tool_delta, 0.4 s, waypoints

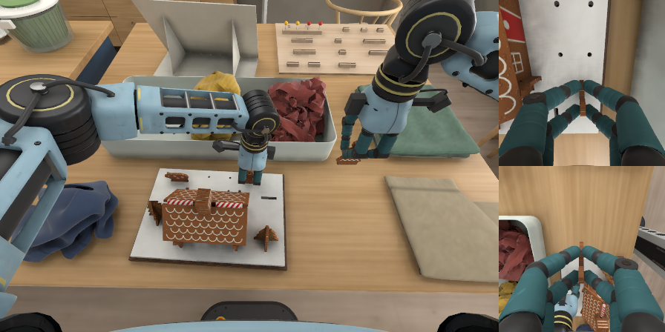R 201 339 274, 0 100 0, 0 0 -100, 0, tips 19 -9 131, 19 8 131, -19 8 130, -19 -8 131. L -1 521 331, -8 100 1, 7 -1 100, 1, tips 19 8 131, 19 -9 130, -19 -8 130, -19 9 130. Base. Head 0 55. Camera 579, 0 82 57, 100 0 0

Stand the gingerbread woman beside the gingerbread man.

R498500501499500500499t500513494i500479488m500482490r500517491 L504499468500500500515t500511500i500489500m500490500r500510500 B500500500
